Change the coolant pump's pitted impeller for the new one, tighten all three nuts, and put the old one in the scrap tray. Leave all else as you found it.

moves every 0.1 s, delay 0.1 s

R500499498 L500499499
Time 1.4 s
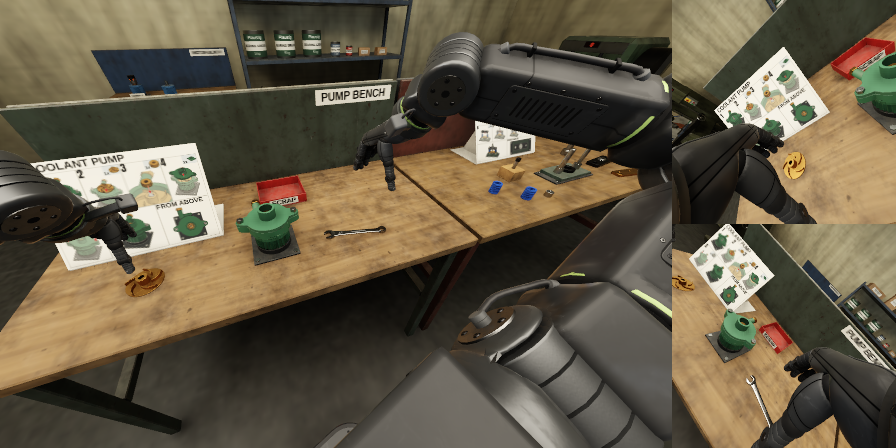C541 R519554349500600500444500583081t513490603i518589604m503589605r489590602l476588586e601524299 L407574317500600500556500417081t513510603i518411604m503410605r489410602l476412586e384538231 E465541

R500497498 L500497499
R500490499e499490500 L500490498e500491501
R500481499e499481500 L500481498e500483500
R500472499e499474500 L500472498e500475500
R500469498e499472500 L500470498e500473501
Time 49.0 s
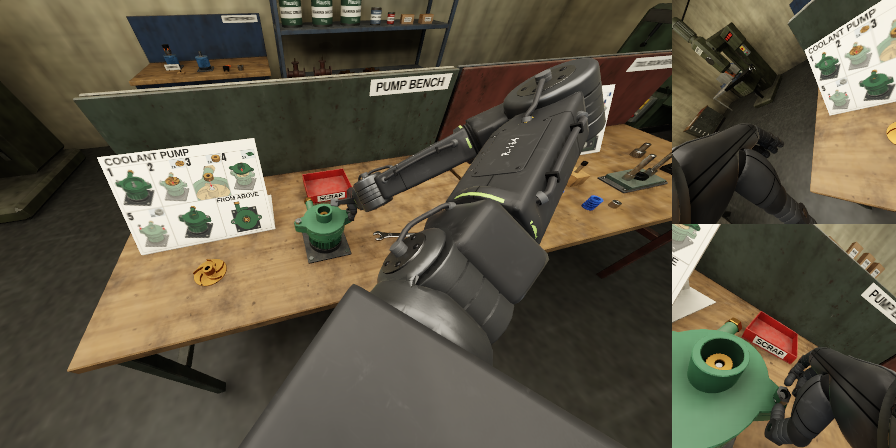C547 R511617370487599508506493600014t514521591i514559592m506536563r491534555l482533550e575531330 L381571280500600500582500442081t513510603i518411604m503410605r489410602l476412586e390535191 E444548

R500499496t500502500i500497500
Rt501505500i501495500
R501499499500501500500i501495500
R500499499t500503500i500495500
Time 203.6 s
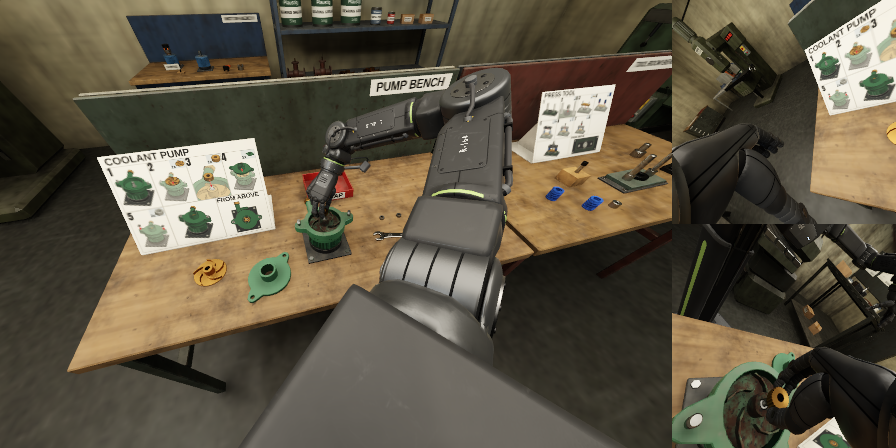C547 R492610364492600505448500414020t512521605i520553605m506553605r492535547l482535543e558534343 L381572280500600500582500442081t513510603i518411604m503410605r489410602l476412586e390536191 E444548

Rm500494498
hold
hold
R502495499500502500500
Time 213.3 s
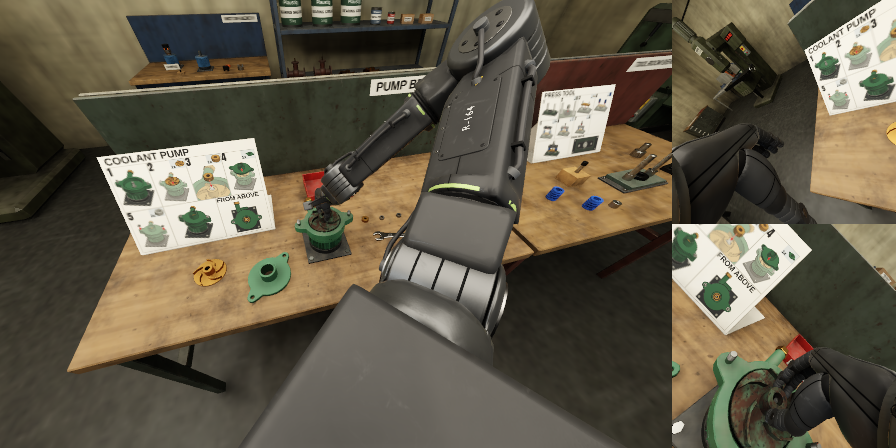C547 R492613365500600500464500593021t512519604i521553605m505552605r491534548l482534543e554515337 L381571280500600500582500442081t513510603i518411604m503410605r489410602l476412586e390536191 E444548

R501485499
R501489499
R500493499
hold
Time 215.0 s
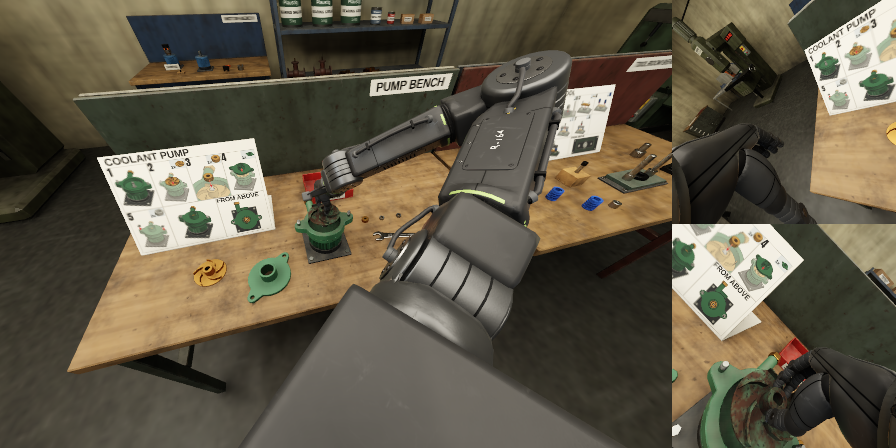C547 R492607365500600500464500593021t512519604i521553605m505552605r491535547l482535543e568528335 L381572280500600500582500442081t513510603i518411604m503410605r489410602l476412586e390536191 E444548

R500490545501501500500e497508505
R501495555501502500500e494515509
R502497560
R501498562501502500500t501522493m500491496r500501499l500501500
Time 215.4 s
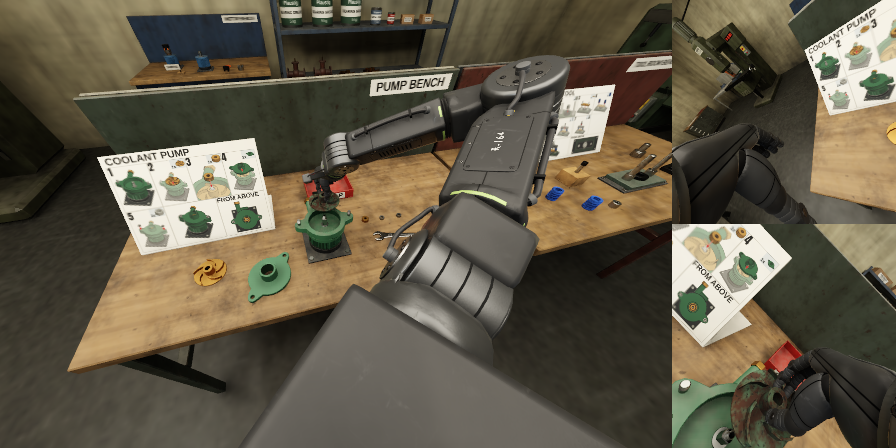C547 R492604381500600500465500594021t512519604i521553605m505552605r491535547l482535543e567532337 L381571280500600500582500442081t513510603i518411604m503410605r489410602l476412586e390536191 E444548

R500497563
R500496563502502500500
R502498563e480590512
R504504561501503500500
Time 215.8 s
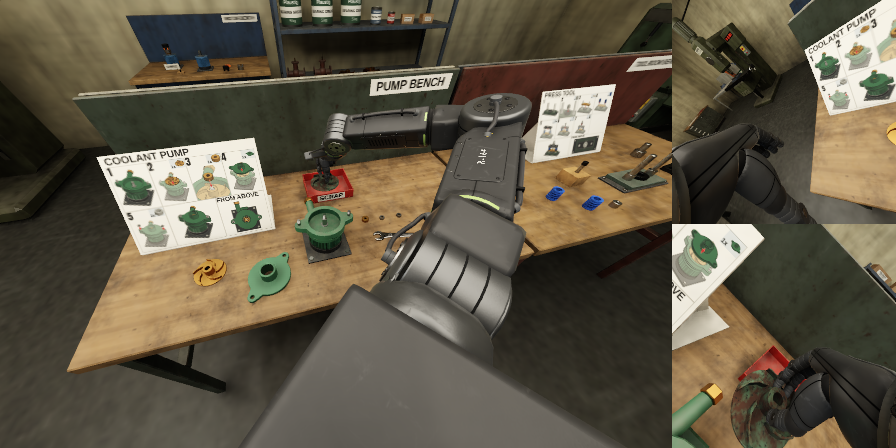C547 R492603403501600501467500594020t511520604i521553605m505552605r492536547l482535543e564553341 L381571280500600500582500442081t513510603i518411604m503410605r489410602l476412586e390535191 E444548

R502514557
R499526550501502500500
R498537542
R499546534502502499500
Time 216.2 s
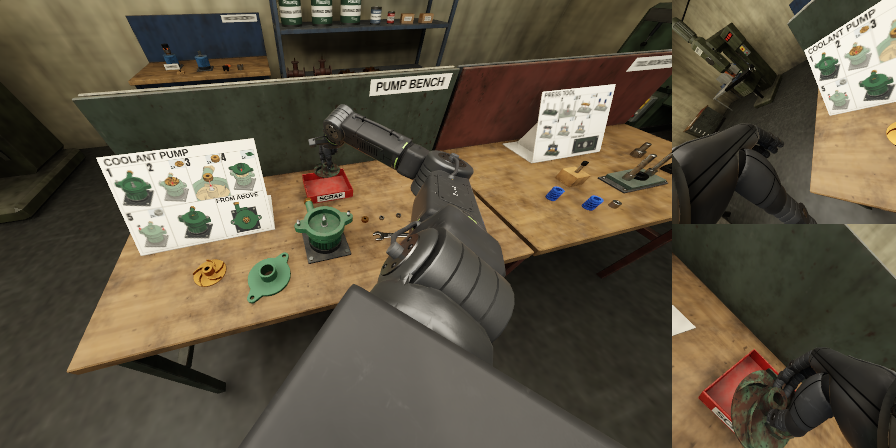C548 R493608420500600500469500595020t511520604i521553605m505553605r492536547l482535543e553570343 L381572280500600500582500442081t513510603i518411604m503410605r489410602l476412586e390536190 E444548

R501545524t504521494
R501535515
R501521508
R500509503
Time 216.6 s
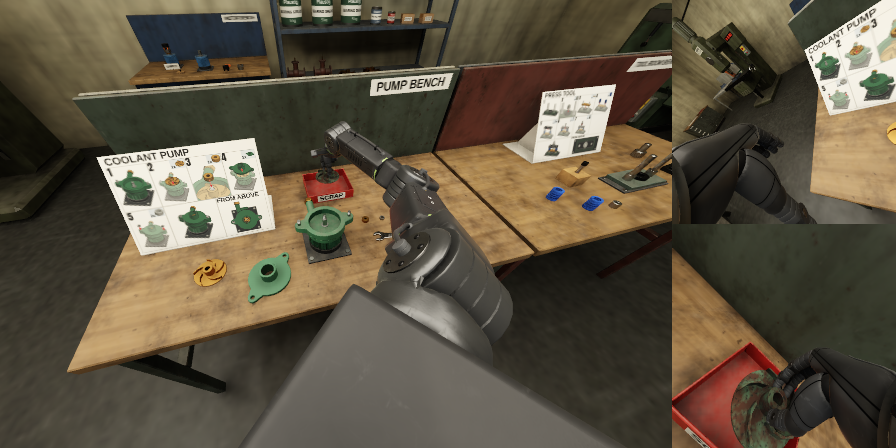C548 R493623430500600500470500595021t512520604i521553605m505552605r492536547l482535543e541578344 L381572280500600500582500442081t513510603i518411604m503410605r489410602l476412586e390536190 E444548

hold
hold
hold
R500503501501502500500
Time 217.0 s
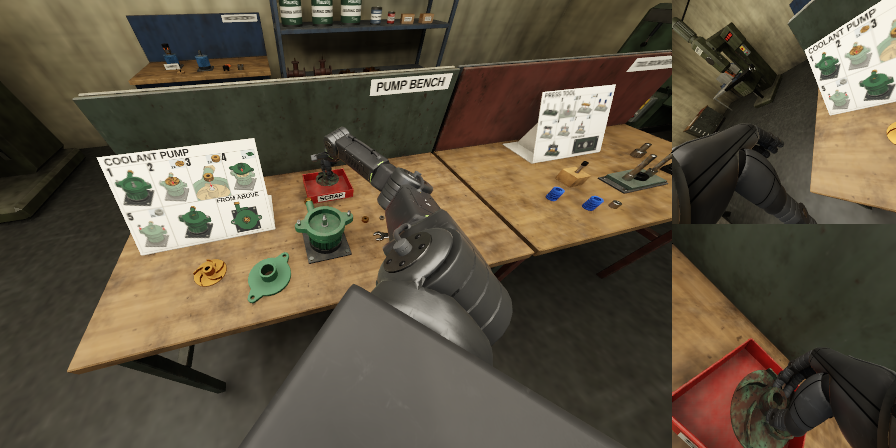C548 R493626432501600501471499596021t512520604i521553605m505552605r492536547l482535543e539579344 L381572280500600500582500442081t513510603i518411604m503410605r489410602l476412586e390536190 E444548

R499509503502504501500
R499519503
R499526502501503500500
R500528500501502500500
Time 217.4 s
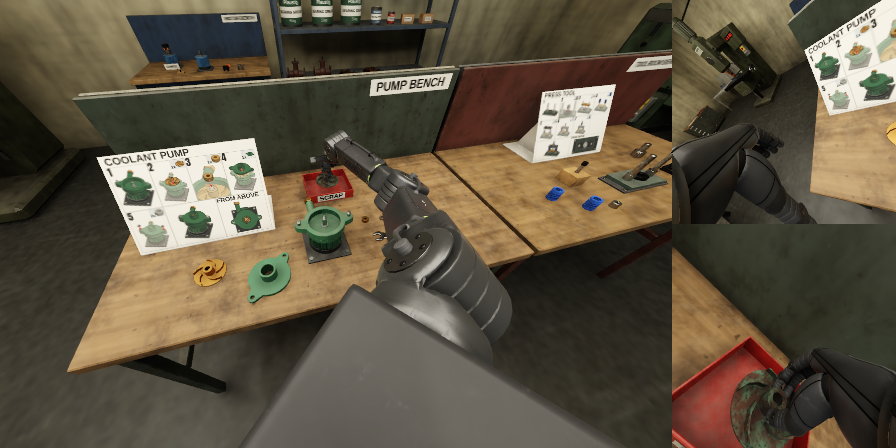C548 R493630433500600502474498596021t512520604i521553605m505552605r492536547l482535543e536582344 L381572280500600500582500442081t513510603i518411604m503410605r489410602l476412586e390536191 E444548

R500526499
R500520499
R501513498
R500506498
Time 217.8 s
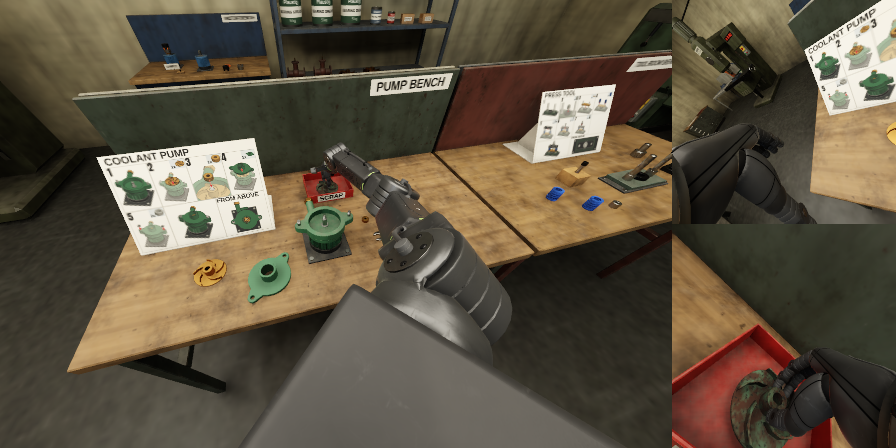C548 R492639434500600503475497597021t512520604i521553605m505552605r492536547l482535543e533584343 L381572280500600500582500442081t513510603i518411604m503410605r489410602l476412586e390536190 E444548

hold
hold
hold
R501501498t503517496i497491497m500493497
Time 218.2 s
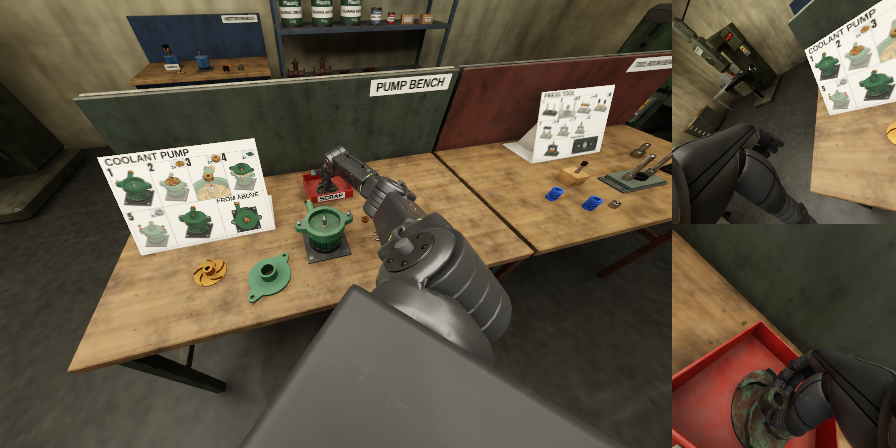C547 R492640434500600503475497597020t512520604i521553605m505552605r492536547l482535543e531584344 L381572280500600500582500442081t513510603i518411604m503410605r489410602l476412586e390536191 E444548

R501501499500501500500t501506499i499497499m500497499
Rt500499500i500501500m500501500
Rt500499500i501501500m500501500
Rt500499500i500502500m500502500
R500500498t500498500i500502500m500503500
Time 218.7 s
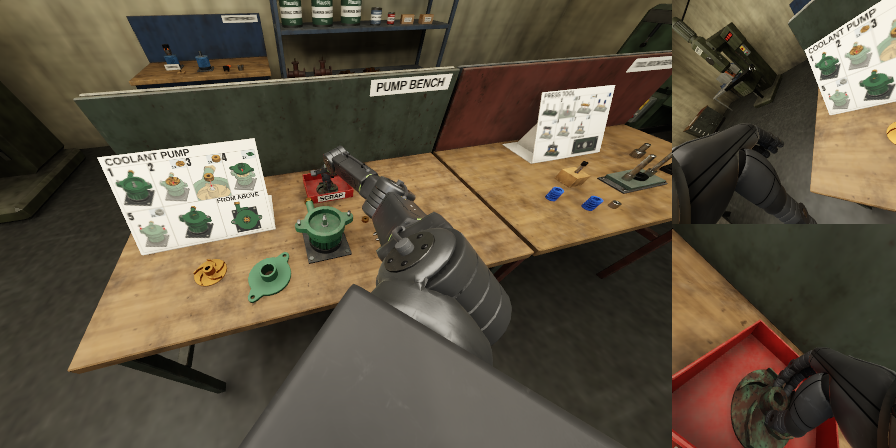C547 R493640434500600503476497597024t512518604i521555605m505554606r492536547l482535543e531584344 L381572280500600500582500442081t513510603i518411604m503410605r489410602l476412586e390536191 E444548

Rt500495500i500507500m500507500r500499501l500499501
Rt501490500i500511500m500512500l500500502
Rt501490500r500500504l500499503
Rt501496500i499505500m500509500r500499504l501498505
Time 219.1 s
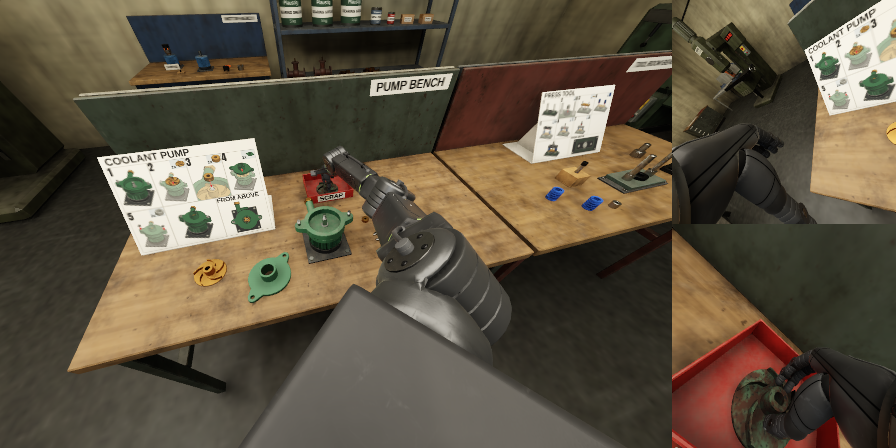C547 R492641434500600503476497597038t512511604i521563606m505561605r492535548l481535544e531584343 L381572280500600500582500442081t513510603i518411604m503410605r489410602l476412586e390536191 E444548

Rt500502500m500506500r500499506
R501493498i499501500m500502500l500500502
R501487498i499502500m500499500r500500504l500500501
R501479498i500501500r500500502l500500501
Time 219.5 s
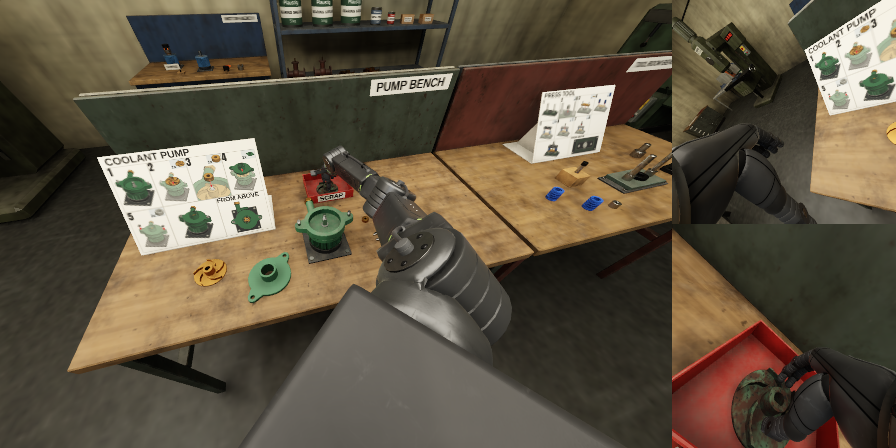C547 R492640434500600503476497597044t512511604i520566605m505568605r492534554l482533548e531584343 L381572280500600500582500442081t513510603i518411604m503410605r489410602l476412586e390536191 E444548

R501474496500499500500t500502500i500499500l501499502
R501470493t500504500i500498500m500499500
R502466489500497500500t500501500i500499500m500499500l500500501
R503459481500495500500
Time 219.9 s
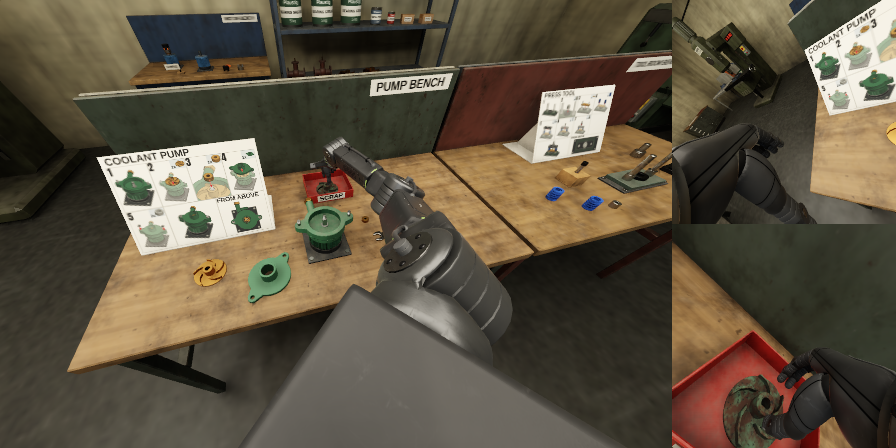C547 R492632433500600503475497597040t513514604i520565605m505567605r492534555l482533550e536582344 L381572280500600500582500442081t513510603i518411604m503410605r489410602l476412586e390536191 E444548

R504452471499492500500
R504448460499490500500e551468497
R504449451499488500500
R503458444499488500500
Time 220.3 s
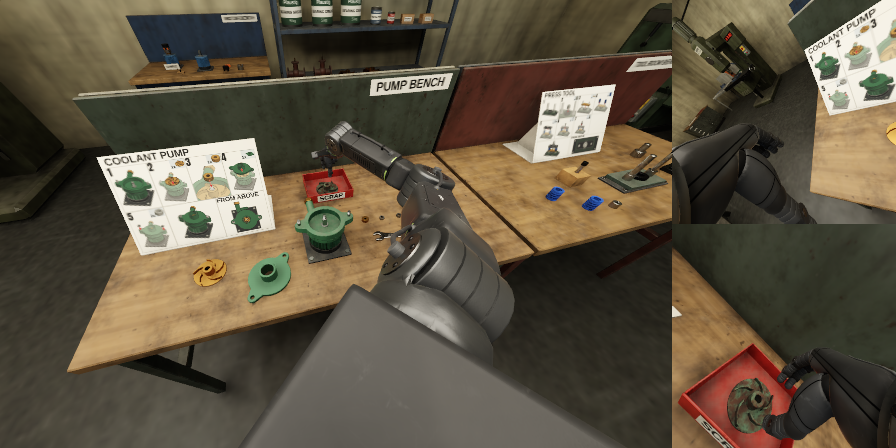C547 R494614422500600504465496594040t512513604i520566605m505566605r492534555l482533550e554572343 L381571280500600500582500442081t513510603i518411604m503410605r489410602l476412586e390535191 E444548

R498468437499487500500e540404494 Le500500501
R493481431498487500500e521389492
R492491426497487500500
R494496425496488500500
